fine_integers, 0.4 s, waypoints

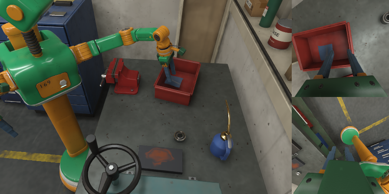R 261 -208 186, -2 14 -99, -98 -17 0, 30. L 370 472 142, 17 21 -96, 43 -90 -12, 44. Camera 876 -102 771, -54 44 -72, 64 77 0
26110,-20801,18622,-23350,19590,1616,2960,37031,47237,14237,-28874,-6277,-3236,4367

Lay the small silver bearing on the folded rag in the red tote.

26116,-20847,18611,-23338,19579,1641,2960,48502,36634,11907,-29198,-4617,-6974,4367
